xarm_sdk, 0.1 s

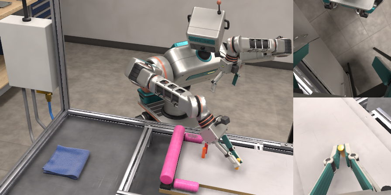R 920 -391 961, 67 32 -67, 43 -90 0, 13. L 437 -16 947, -12 0 -99, 0 100 0, 144. Camera 1588 -1242 1831, -72 47 -51, 52 85 4
right.set_servo_cartesian([919.7, -390.7, 961.4, 180.0, -48.0, 25.3])
right.set_gripper_position(74)
left.set_servo_cartesian([437.5, -15.9, 947.0, -179.9, -7.0, -179.9])
left.set_gripper_position(850)

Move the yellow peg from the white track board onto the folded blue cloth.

right.set_servo_cartesian([919.7, -390.7, 988.1, 179.9, -48.0, 25.3])
right.set_gripper_position(1)
left.set_servo_cartesian([437.4, -15.9, 947.0, -179.9, -7.0, -179.9])
